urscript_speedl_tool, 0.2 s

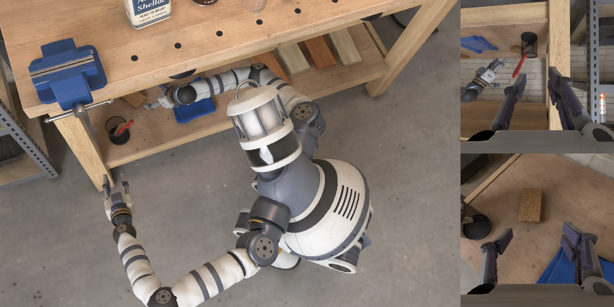R -163 1561 843, -54 76 36, 55 0 84, 87. L -265 1452 466, -27 43 86, -95 0 -30, 40. Camera 1664, 7 93 37, 100 -8 0

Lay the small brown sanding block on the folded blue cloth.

speedl(in_tool([0.139, -0.051, 0.159, -0.10, 0.16, 0.11]), a=5) # right
rq_move(69) # right
speedl(in_tool([0.000, 0.000, 0.000, 0.00, 0.00, 0.00]), a=5) # left
rq_move(170) # left
